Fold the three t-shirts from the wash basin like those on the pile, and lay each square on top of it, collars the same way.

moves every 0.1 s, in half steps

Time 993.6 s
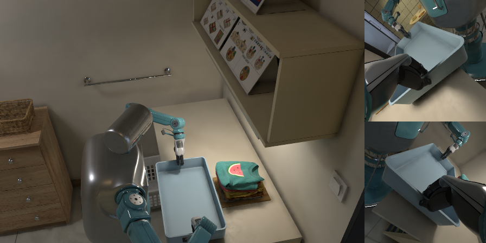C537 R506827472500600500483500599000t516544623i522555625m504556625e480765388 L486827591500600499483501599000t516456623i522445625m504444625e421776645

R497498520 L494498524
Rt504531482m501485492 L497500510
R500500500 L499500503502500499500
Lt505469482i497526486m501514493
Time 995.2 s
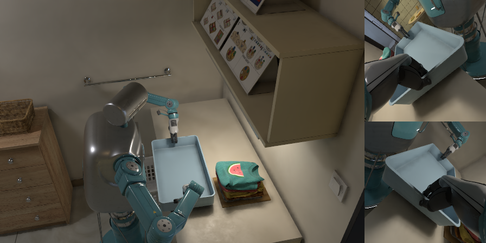C537 R496827523500600500484500599000t516544623i522555625m503555625e472766437 L477827642500600499484501599000t516457623i521445625m504445625e411774693

B501553499
B501545499
B501536500
B500525500
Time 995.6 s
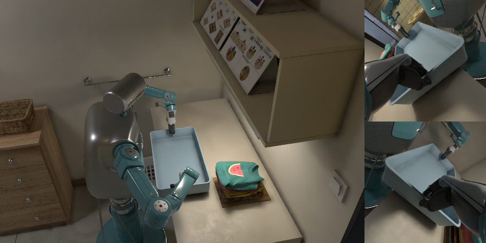C537 R493826544500600500484500599000t515543623i521555625m503555625e468766457 L473827662500600499484501599000t516457623i521445625m504445625e407774713

B500513500
hold
L501498497
hold
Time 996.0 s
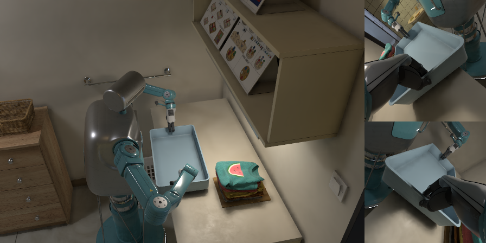C537 R492827546500600500484500599000t515543623i521555625m503555625e468766460 L473827665500600499484501599000t516457623i521445625m504445625e407774717

hold
hold
hold
hold
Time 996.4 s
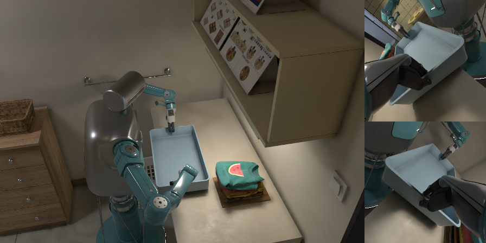C537 R492827546500600500484500599000t515543623i521555625m503555625e468766460 L473827665500600499484501599000t516457623i521445625m504445625e407774716

R497500520 L497500519
R494502539 L492500540
R493500548 L492500549
R493496548 L492500549
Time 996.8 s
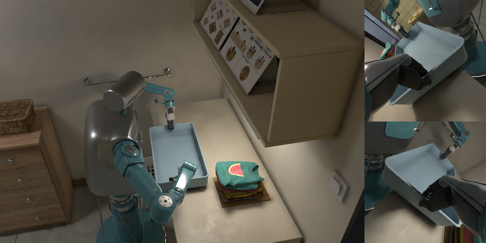C537 R491827554500600500484500599000t515543623i521554625m503555625e472768464 L471827673500600499484501599000t516457623i521446625m504445625e404770717

R493496546 L491498547
R493498548500498500500 L491498547
R495502547 L493498546502498499500
R498502544 L495498545
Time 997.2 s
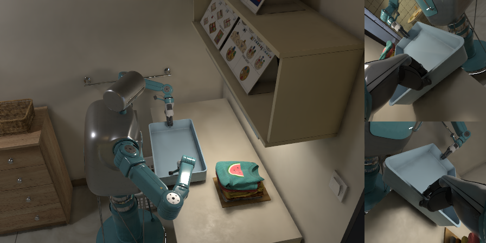C537 R490827564500600500483500599000t515543623i521554625m503555625e480772471 L470827682501600500483500599000t516457623i521446625m504445625e401765718

R499500541 L496498543
R501500540 L498498544
R505498539 L502498542
R509498539 L506498541
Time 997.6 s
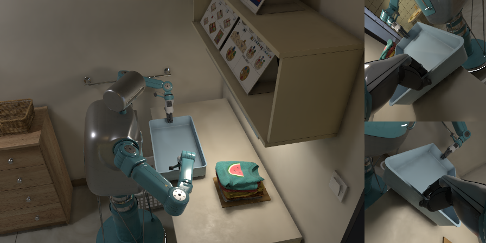C537 R490827572500600500483500599000t515543623i521554625m503555625e486775478 L470827690501600500483500599000t516457623i521446625m504445625e400763718

R519498536e527502534 L515498537503498501500
R528500532499498498500 L525500535
R535500529 L532500532
R538500526 L535498529
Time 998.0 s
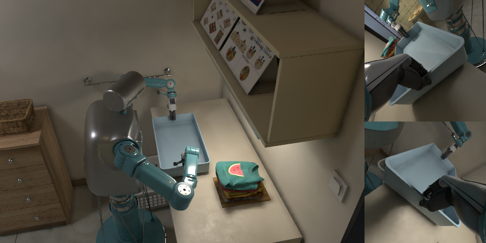C537 R496827580500600500482500598000t515543623i521554625m503555625e491776485 L475827698500600500483500598000t516457623i521446625m504445625e404769718

R540500518500500500500 L537500522
R541502511 L536502515500498500500
R542502509 L537504511
R540502508 L536502509
